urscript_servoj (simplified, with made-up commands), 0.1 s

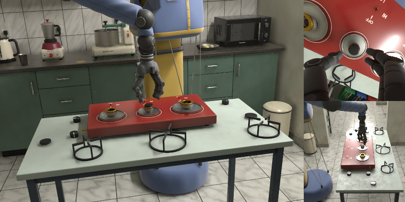R joints 94 62 -114 110 -70 -6 34, 657 -442 145, 0 0 -100, -22 98 -1, 65, tips 0 -45 177, 15 43 178, -15 43 178. Torso joints 866. Base. Camera 1953 -950 632, -87 35 -34, 39 92 -5
servoj([1.6397, 1.0786, -1.9908, 1.9159, -1.2226, -0.1014, 0.5953])
rq_move(145)
set_thumb([0.000, -0.045, 0.177])
set_index([0.015, 0.043, 0.178])
set_middle([-0.015, 0.043, 0.178])
set_torso([0.866])
set_base([0.000, 0.000, 0.0000])

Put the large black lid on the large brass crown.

servoj([1.6468, 1.0401, -1.9882, 1.9212, -1.2295, -0.0932, 0.6265])
rq_move(125)
set_thumb([0.000, -0.051, 0.177])
set_index([0.015, 0.050, 0.178])
set_middle([-0.015, 0.049, 0.178])
set_torso([0.864])
set_base([0.000, 0.000, -0.0002])
